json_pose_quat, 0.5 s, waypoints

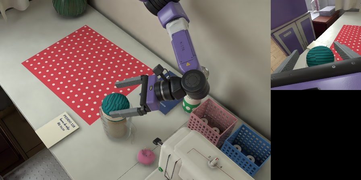R 281 -250 218, -62 68 -39, 73 68 2, 110. Camera -41 -705 954, 42 47 -78, 75 -66 0
{"arm": {"position": [0.281, -0.250, 0.218], "rotation": [0.501, -0.327, -0.768, -0.228], "gripper": 0.110}}

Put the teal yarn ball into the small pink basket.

{"arm": {"position": [0.285, -0.247, 0.217], "rotation": [0.516, -0.335, -0.754, -0.230]}}
